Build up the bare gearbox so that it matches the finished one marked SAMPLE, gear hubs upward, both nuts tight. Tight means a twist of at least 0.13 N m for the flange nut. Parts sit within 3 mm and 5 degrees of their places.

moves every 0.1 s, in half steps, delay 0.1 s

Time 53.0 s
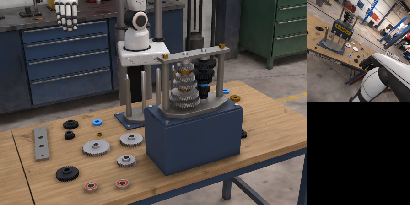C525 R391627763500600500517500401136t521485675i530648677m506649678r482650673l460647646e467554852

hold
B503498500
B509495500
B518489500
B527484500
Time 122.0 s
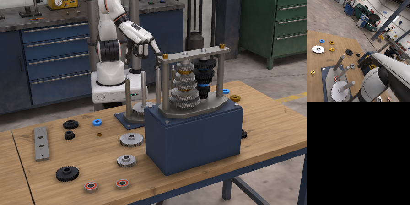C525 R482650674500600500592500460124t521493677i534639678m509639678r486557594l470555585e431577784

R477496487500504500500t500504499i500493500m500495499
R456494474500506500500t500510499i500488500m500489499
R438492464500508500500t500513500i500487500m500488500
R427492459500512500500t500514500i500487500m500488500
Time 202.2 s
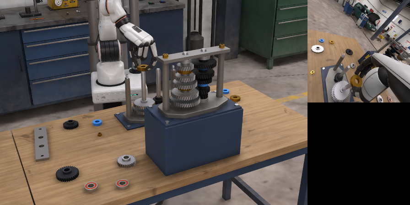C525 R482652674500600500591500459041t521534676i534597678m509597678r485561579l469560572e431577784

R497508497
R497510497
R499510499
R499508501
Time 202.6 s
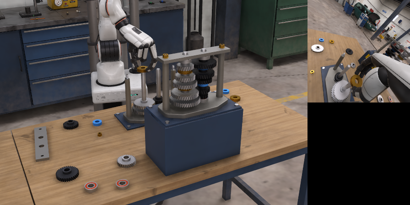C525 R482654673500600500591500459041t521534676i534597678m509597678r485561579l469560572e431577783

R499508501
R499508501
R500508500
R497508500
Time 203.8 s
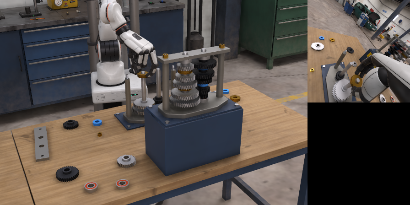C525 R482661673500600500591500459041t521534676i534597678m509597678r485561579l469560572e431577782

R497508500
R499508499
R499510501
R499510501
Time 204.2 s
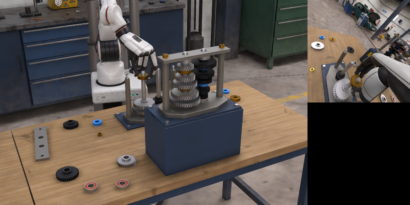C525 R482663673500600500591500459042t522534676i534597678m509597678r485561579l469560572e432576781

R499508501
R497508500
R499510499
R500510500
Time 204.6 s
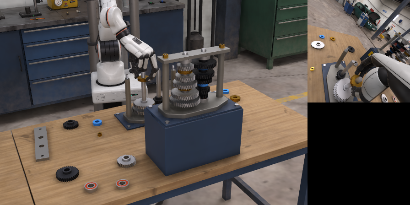C525 R482665673500600500591500459041t522534676i534597678m509597677r485561579l469560572e432576781

R499510501
R499510501
R499510501
R500510500
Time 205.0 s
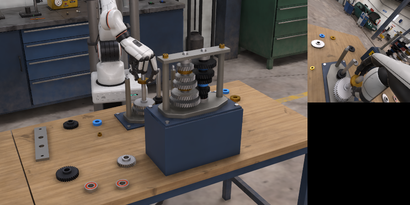C525 R482668673500600500591500459042t522534676i534597678m509597677r485561579l469560572e432576780

R500510500
R497510500
R497508500
R497508500
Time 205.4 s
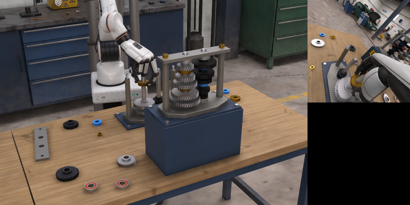C525 R482671673500600500591500459042t522534676i534597678m509597677r485561579l469560572e432576779

R499510501
R499510501
R499510501
R499510501
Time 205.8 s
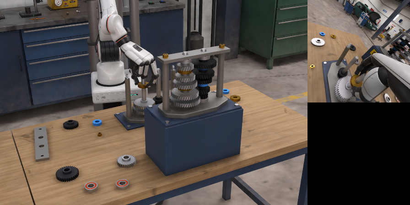C525 R482673673500600500591500459042t522534676i534597678m509597677r485561579l469560572e432576779

R497510500
R499508499
R499508499
R499510501
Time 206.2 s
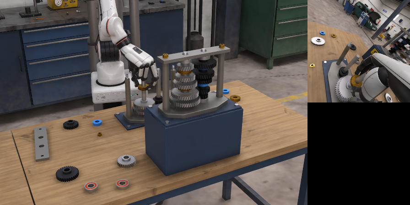C525 R482676673500600500591500459041t522534676i534597678m509597677r485561579l469560572e432576778

R499510501
R497510500
R497510500
R499510501
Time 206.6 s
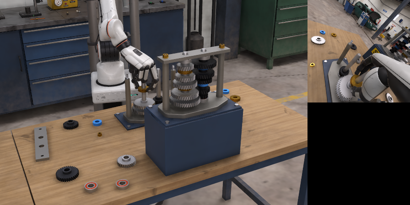C525 R482678673500600500591500459041t522534676i534597678m509597677r485561579l469560572e432576777

R499508501t501533490i497481494
R499508501
R499508499
R499510499
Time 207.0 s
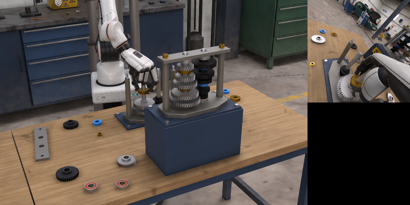C525 R482681673500600500591500459041t521534676i534596678m509597677r485561579l469560572e433576776

R497510500t503534490i497481495
R499510501
R499508501
R497504500
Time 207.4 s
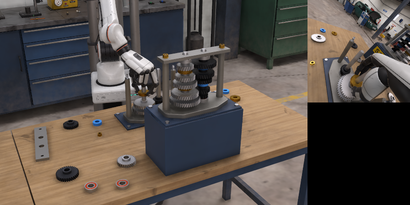C525 R482683673500600500591500459041t521534676i534597678m509597677r485561579l469560572e433576775

R499500499
hold
hold
Rt502524494i497486496m500488496
Rt500507499i499496499m500497499
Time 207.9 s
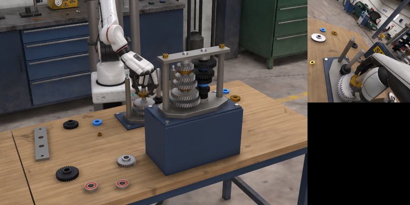C525 R482684673500600500591500459041t521534676i535597678m509597677r485561579l469560572e433576774

R499500501t500499500i500501500m500501500
Rt500499500i500501500
Rt500499500i500502500m500502500
Rt500498500i500502500m500502500
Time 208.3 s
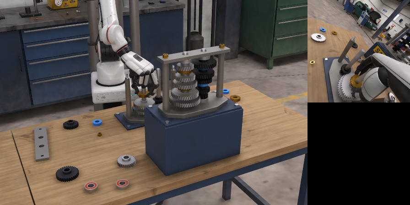C525 R482684673500600500591500459045t521532677i535598678m509599678r485561579l469560572e433576774

Rt500494500i500508500m500507500r500499502l500499502
Rt500494500i499508500m500508500r500497509l501497507
Rr500498506l501498505
Rl501498507
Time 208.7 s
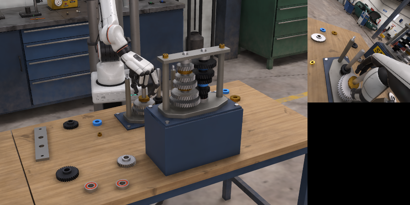C525 R482684673500600500591500459057t521527677i534605678m509605678r485559583l469558575e433576774

Rr501498505l501499506
hold
Rr500498504
Rr500500503l500500501
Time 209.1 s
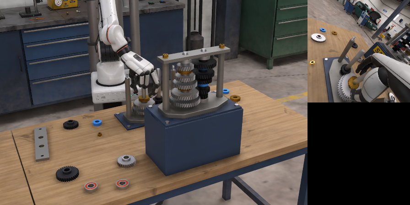C525 R482684673500600500591500459061t521525677i534607678m509608678r486556590l470556583e433576774

R499494499
R499484499r500501502
R499470501
R499456501
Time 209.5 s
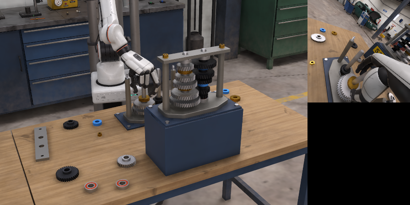C525 R482683673500600500591500459061t521525677i534607678m509608678r486556593l470556584e433576775

R497444500
R499432501500498500500
R499426501
R499422501
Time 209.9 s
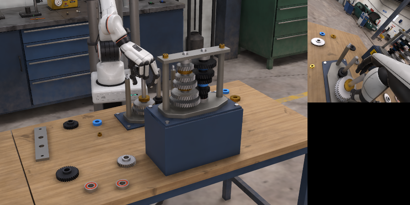C525 R482671673500600500592500460061t521525677i534607678m509608678r486557594l470556584e432576780

R497422500
R500426500
R500438500
R500464500
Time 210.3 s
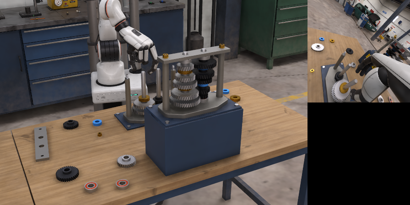C525 R482654673500600499592500460061t521525677i534607678m509608678r486557594l470556584e431577784

hold
hold
hold
R474494493500502500500
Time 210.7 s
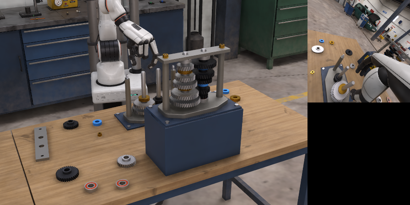C525 R482650673500600500592500460061t521525677i534607678m509608678r486557594l470556584e431577784

R449490485
R432490480501504499500
R424492478500506500500
R415494476500506500500
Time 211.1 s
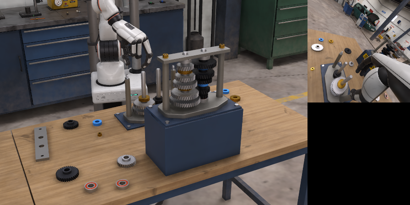C525 R473648671501600500591499459061t521525677i534607678m509608678r486557594l470556584e433577783

R413494474501506501500
R412498473503508503500
R412500473500508503500
R413504474500508503500
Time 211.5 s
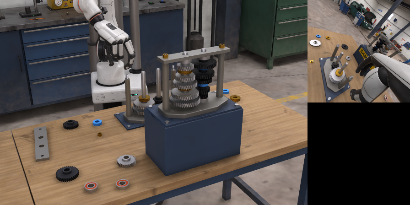C525 R455647665502600500589498454061t521525677i534607678m509608678r486557594l470556584e435576779

R416508477500508503500
R419526477500508503500
R429544480501506501500
R448566486503506503500
